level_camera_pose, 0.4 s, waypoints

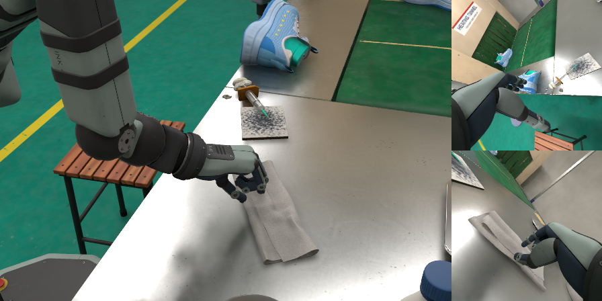R 15 508 599, 33 94 7, 92 -34 19, 8, tips 13 24 104, 13 54 105, 5 36 62, -8 34 55. L -108 307 941, 0 100 0, -90 0 -43, 81, tips 13 10 103, 18 -89 104, 3 -89 105, -11 -90 102. Camera 543, -3 58 81, 100 5 0
R504627400533594507592466519008t500500500i500500500m500500500r500500500 L473577485500600500410500457081t500500500i500500500m500500500r500500500

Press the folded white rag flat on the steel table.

R505621400514599503597486520009i500501500
